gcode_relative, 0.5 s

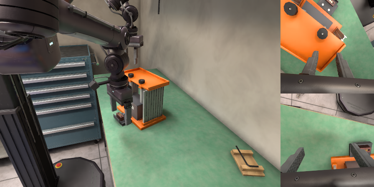R 391 -235 953, 0 0 -100, -43 90 0, 100. L 465 19 1084, 0 0 -100, -85 52 0, 37. Base. Camera 373 -787 1329, 15 87 -46, 99 -17 0

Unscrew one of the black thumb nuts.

T1 G91 G1 X-0.4 Y-0.1 Z0.2
T2 G91 G1 X-9.1 Y-39.8 Z-5.6 A0.1 B0.0 C-30.9 S37.0
